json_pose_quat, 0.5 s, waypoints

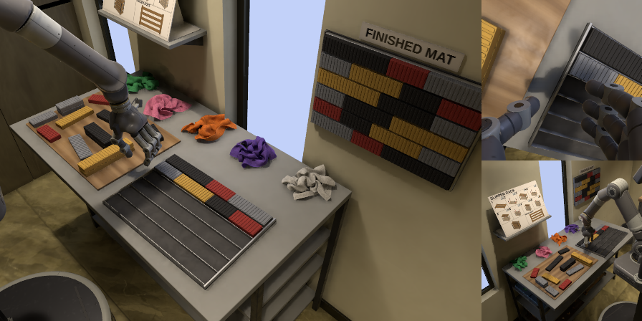R 563 33 103, 10 -11 -99, 62 -77 15, 60, tips 0 -43 176, 30 41 178, 0 40 178, -30 41 178. Base. Camera 292 -976 955, 42 62 -66, 83 -55 1
{"arm": {"position": [0.563, 0.033, 0.103], "rotation": [0.068, 0.940, 0.332, 0.027], "gripper": 0.060, "thumb": [0.000, -0.043, 0.176], "index": [0.030, 0.041, 0.178], "middle": [0.000, 0.040, 0.178], "ring": [-0.030, 0.041, 0.178]}, "base": [0.000, 0.000, 0.000]}

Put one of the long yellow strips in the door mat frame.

{"arm": {"position": [0.495, 0.166, 0.097], "rotation": [0.043, 0.993, 0.114, 0.006]}}
